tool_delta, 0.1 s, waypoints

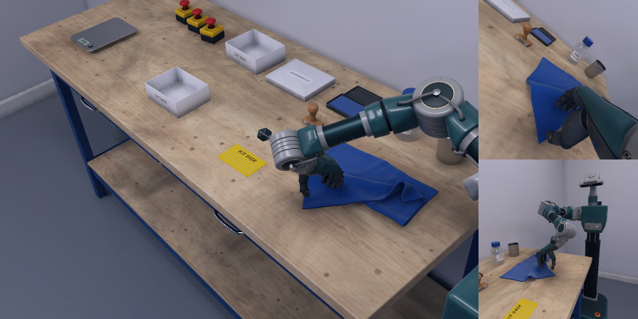R 96 990 1020, -2 100 2, 77 0 63, 50, tips 15 14 124, 21 79 126, 4 79 125, -12 80 121, -28 82 110. Camera 1937, -6 65 75, 100 10 0

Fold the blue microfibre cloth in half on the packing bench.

R498500529500500501501t500500500i500501500m500500500l500500500
